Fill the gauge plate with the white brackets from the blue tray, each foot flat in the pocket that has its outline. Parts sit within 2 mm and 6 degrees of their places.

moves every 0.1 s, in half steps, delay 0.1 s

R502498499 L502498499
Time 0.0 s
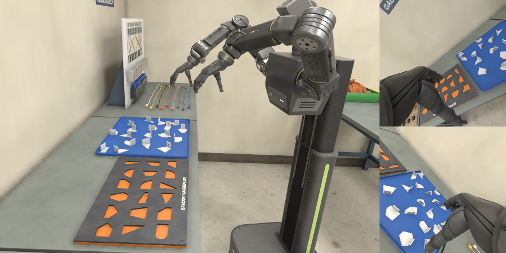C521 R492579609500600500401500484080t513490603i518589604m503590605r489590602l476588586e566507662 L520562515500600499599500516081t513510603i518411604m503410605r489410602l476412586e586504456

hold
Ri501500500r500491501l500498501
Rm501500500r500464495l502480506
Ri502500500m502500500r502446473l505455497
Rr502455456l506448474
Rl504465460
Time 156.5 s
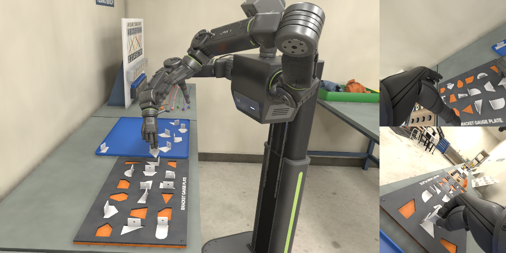C521 R470622508506600493509493401000t513534605i521544605m505546605r492535547l482534543e480558601 L490562469500600499594500534081t513510603i518411604m503410605r489410602l476412586e565504424

R549500359492514497500e476494381
R549498359492514497500e484500373
R549498359490514497500e492500372
R549498359490514497500
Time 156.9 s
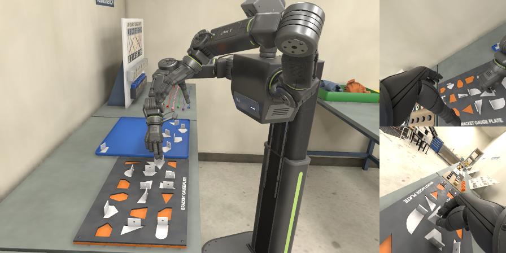C521 R478622486507599490501490401000t513534605i521544605m505546605r492536547l482535543e477557581 L490562469500600499594500534081t513510603i518411604m503410605r489410602l476412586e565504424

R549500364490512497500
R544512379493510498500
R535526401494508500500
R523540436
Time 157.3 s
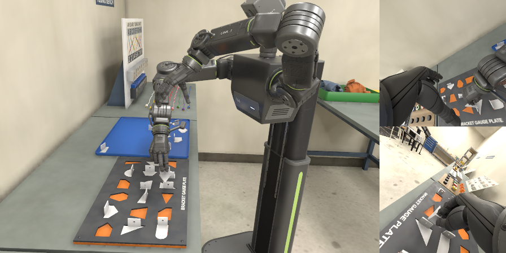C521 R485623464508599486495486401000t513534605i521544605m505546605r492536547l482535543e479560563 L490562469500600499594500534081t513510603i518411604m503410605r489410602l476412586e565504424

R513546465
R506536487498502501500
hold
hold
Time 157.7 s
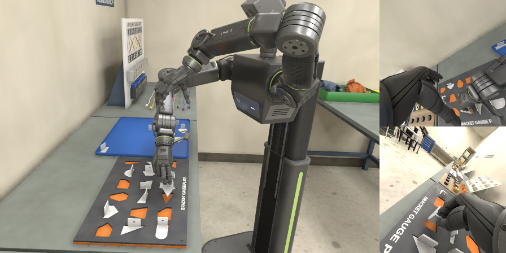C521 R487629458508598484493485401000t513534605i521544605m505546605r492536547l482535543e481565558 L490562469500600499594500534081t513510603i518411604m503410605r489410602l476412586e565504424

hold
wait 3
R501498504
R500498506t504514495i497491497r500501499l500501500
hold
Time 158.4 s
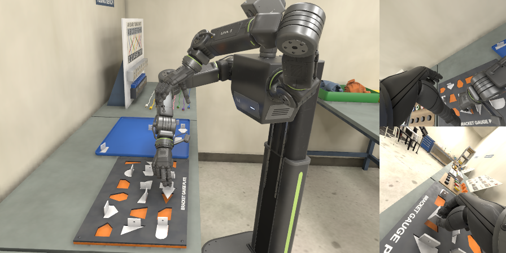C521 R487630458508598484493485401000t513534605i521544605m505546605r492536547l482535543e481565558 L490562469500600499594500534081t513510603i518411604m503410605r489410602l476412586e565504424

hold
hold
hold
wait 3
R503504501503502497500
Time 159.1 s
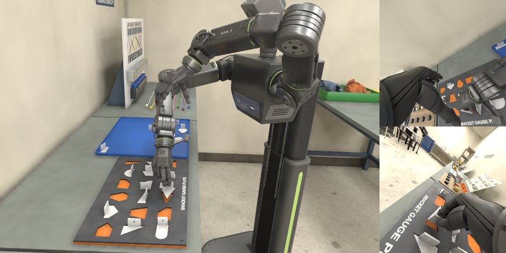C521 R487630458508598484493485401000t513534605i521544606m505546605r492536547l482535542e481565559 L490562469500600499594500534081t513510603i518411604m503410605r489410602l476412586e565504424

R503508501505502496500
R503510501505504496500
R503512501
R501514502
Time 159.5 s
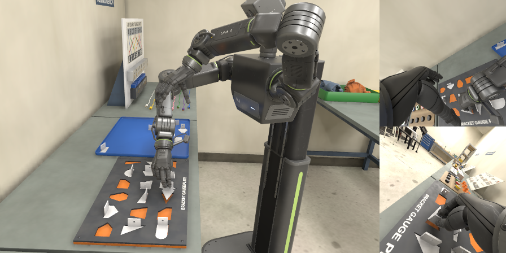C521 R487631458510599486491487401000t513534605i521544606m505546605r492536547l482535542e481566558 L490562469500600499594500534081t513510603i518411604m503410605r489410602l476412586e565504424

R501514504
R498510505500500500500
R497504508e499496498
R498502505501500504500t503515494m500494497
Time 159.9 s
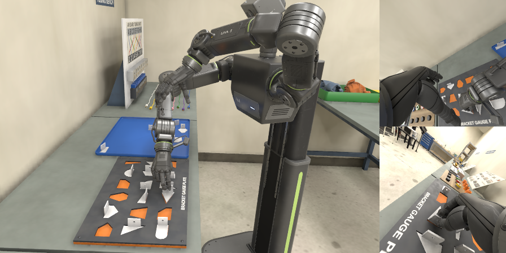C521 R486633458510599487491488401000t513534605i521544606m505546605r492536547l482535542e482567557 L490562469500600499594500534081t513510603i518411604m503410605r489410602l476412586e565504424

R500500504505500507500
R503500503506500511500
R504500500506500511500
R508502499506500511500
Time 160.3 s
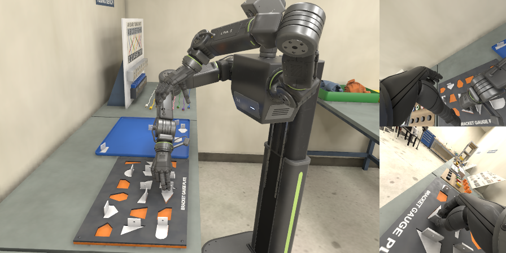C521 R486634459506599489492490401000t513534605i521544606m506546605r492536547l482535542e482565556 L490562469500600499594500534081t513510603i518411604m503410605r489410602l476412586e565504424

R508504499506500511500
R508504499
R504502500
hold
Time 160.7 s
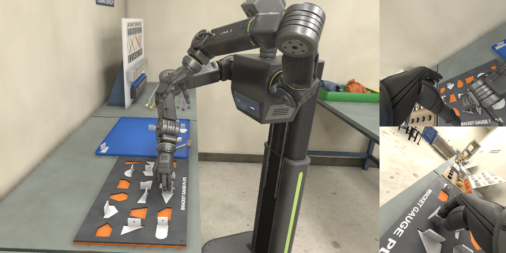C521 R487634458501600492492492401000t513534605i521544606m506546605r492536547l482535542e482565554 L490562469500600499594500534081t513510603i518411604m503410605r489410602l476412586e565504424

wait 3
Rt502507498i498495498m499497499
Rt500501500i500499500m500499500
Rt500499500i500501500m500501500
Rt500499500i500502500m500502500
Rt500498500i500503500m500503500
Rt500498500i500503500m500503500
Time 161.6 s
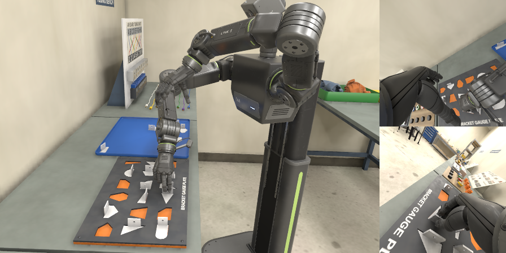C521 R487635458501600492492492401002t513532605i521547606m506548605r492536547l482535542e482565554 L490562469500600499594500534081t513510603i518411604m503410605r489410602l476412586e565504424

Rt500493499i500507499m500506499r500499503l500499503
Rt500494499m500504500
Ri499504499m499502500r500498506l501498505
Rt500498500r500499504l500499502
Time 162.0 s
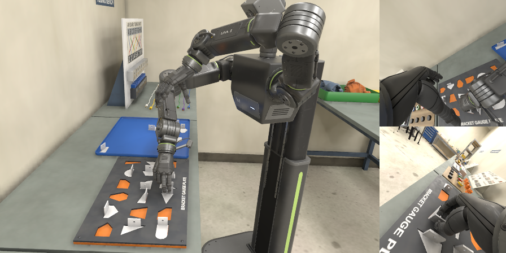C521 R487635458501600492492492401014t513526604i520553605m506553605r492535550l482534546e482565554 L490562469500600499594500534081t513510603i518411604m503410605r489410602l476412586e565504424

Rl501498503
Rr500500502
R501486504l501499502
R502462506r500500502
R490446523l500500501
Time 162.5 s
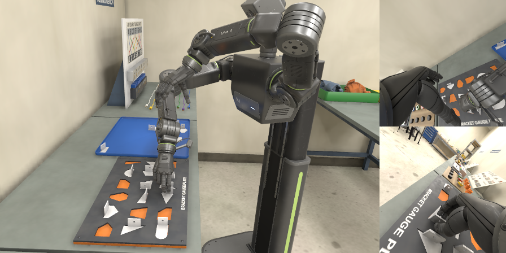C521 R487634458501600492492492401014t513525604i520553605m505552605r492534554l482532549e482564555 L490562469500600499594500534081t513510603i518411604m503410605r489410602l476412586e565504424

R467442553501500497500
R445456587500502496500r500499501e475462582
R432474613502504493500l500501501e477468603
R427488628502504493500e483480613
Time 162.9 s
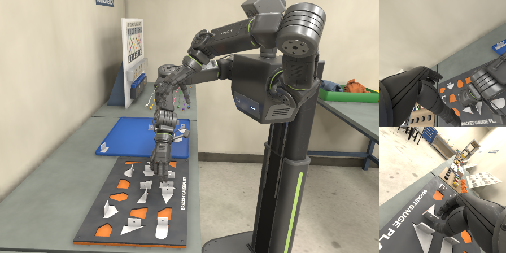C521 R481626466502600492491492401014t513525604i520553605m505552605r492534555l482532550e478558566 L490562468500600499594500534081t513510603i518411604m503410605r489410602l476412586e565504424

R426496637503504492500e491488617
R429498640503504492500e499498622
R434500643503504492500e507504621
R439500643501504491500e516510620
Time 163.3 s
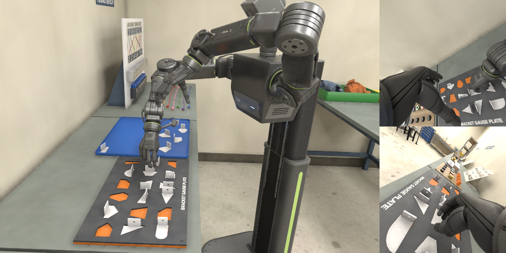C521 R471625485505600493489494401014t513525604i520553605m505552605r492533555l482533550e477556580 L490562469500600499594500534081t513510603i518411604m503410605r489410602l476412586e565504423

R442500646501506491500e524512619
R447500648501506491500e531514616
R452500651503504492500e538512612
R457500651503504492500e541508604
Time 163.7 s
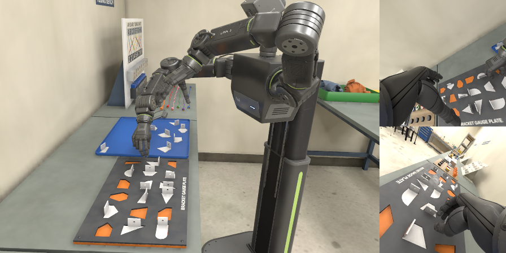C521 R460625510510599493485495401014t513525604i520553605m505552605r492533555l482533550e482558605 L490562469500600499594500534081t513510603i518411604m503410605r489410602l476412586e565504423

R463500651503504492500e545506596
R468500653503504492500e550504592
R473500654502504493500e555504588
R478500656501504491500e553502578
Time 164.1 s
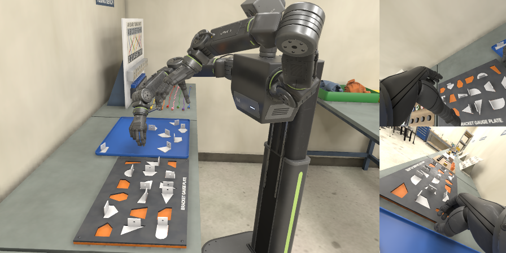C521 R454625534514599494483497402014t513525604i520553605m505552605r492533555l482533550e489559620 L490562469500600499594500534081t513510603i518411604m503410605r489410602l476412586e565504424

R482500656501504491500e555498573
R487500657503504490500
R491498657503506492500
R497500657503504492500
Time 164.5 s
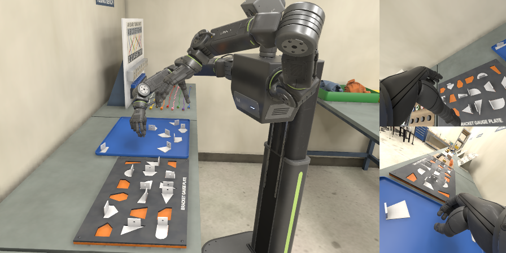C521 R451625559518598494480498402014t513525604i520553605m505552605r492533555l482533550e499559632 L490562469500600499594500534081t513510603i518411604m503410605r489410602l476412586e565504424

R501498656502506493500
R507500655501504491500
R511498654501504491500
R515498648502504493500
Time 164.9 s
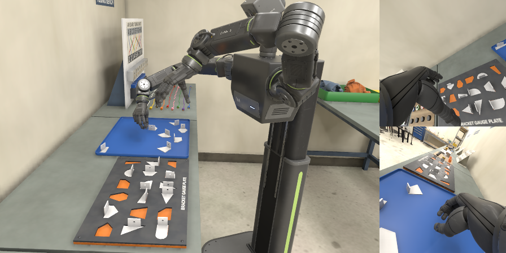C521 R450625583522597494477499403014t513525604i520553605m505552605r492533555l482533550e507558640 L490562469500600499594500534081t513510603i518411604m503410605r489410602l476412586e565504424

R515498635502504493500
R516506610
R512518577
R509524546
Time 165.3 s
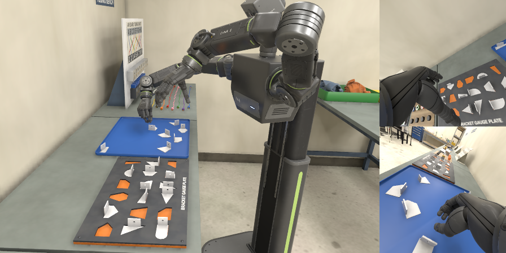C521 R452625604525597494475500403014t513525604i520553605m505552605r492533555l482533550e512557644 L490562469500600499594500534081t513510603i518411604m503410605r489410602l476412586e565504424

hold
R504510509502500499500
hold
hold
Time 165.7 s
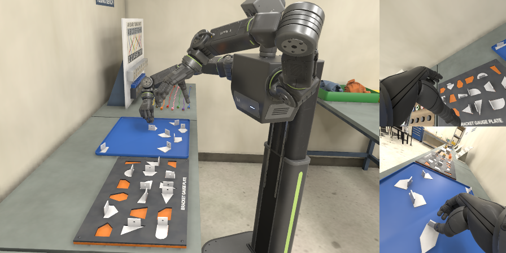C521 R453628608525597494475501403014t513525604i520553605m505552605r492533555l482533550e512557643 L490562469500600499594500534081t513510603i518411604m503410605r489410602l476412586e565504424

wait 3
R503496497
R502496495
hold
R503498497
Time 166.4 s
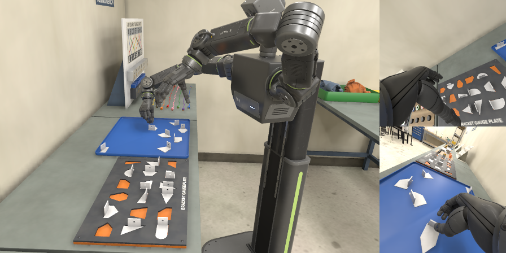C521 R453628608526597495475501403014t513525604i520553605m505552605r492533555l482533550e512557643 L490562469500600499594500534081t513510603i518411604m503410605r489410602l476412586e565504424

hold
hold
R504510499t500497500i500503500m500503500
R504522499
R503532497503500501500m500503500
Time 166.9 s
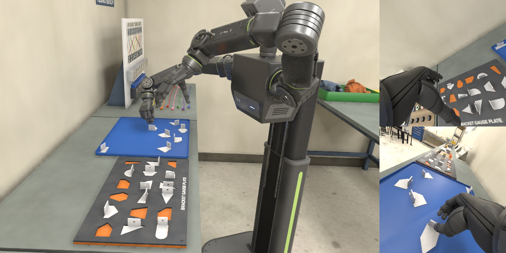C521 R453630608526597494475501403018t513524604i520555605m505554605r492533555l482533550e512558643 L490562469500600499594500534081t513510603i518411604m503410605r489410602l476412586e565504424

R502534499t500499500
R502528499
R502520499
hold
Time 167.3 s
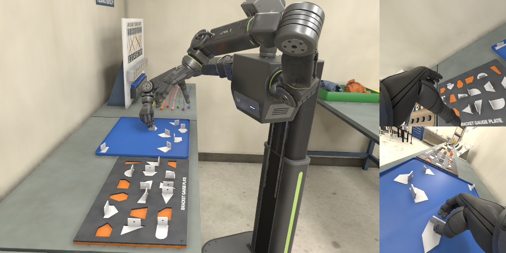C521 R453635608525597495475502403020t513523604i520556605m505556605r492533555l482533550e511560642 L490562469500600499594500534081t513510603i518411604m503410605r489410602l476412586e565504424

hold
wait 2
Rt500505500i500496500m500495500
hold
Rt500505500i500496500
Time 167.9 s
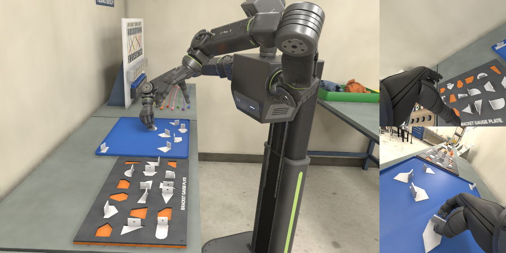C521 R453636608525597496475502403016t513525604i520554605m505554605r492533555l482533550e510560642 L490562469500600499594500534081t513510603i518411604m503410605r489410602l476412586e565504424

Rt500505500i500496500m500495500
Rt500504500i500496500m500495500
Rt500504500i500496500m500495500
Rt500505500i500495500m500495500
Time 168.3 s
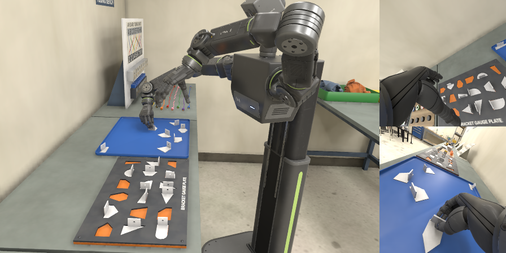C521 R453636608525597496475502403005t513530605i520549605m505548605r492533555l482533550e510560642 L490562469500600499594500534081t513510603i518411604m503410605r489410602l476412586e565504424

Ri500495500m500495500
Ri500495500m500499500
Rt500503499i500499500m500498499
Rt501509497i499498499m500496498r500501499l500500499
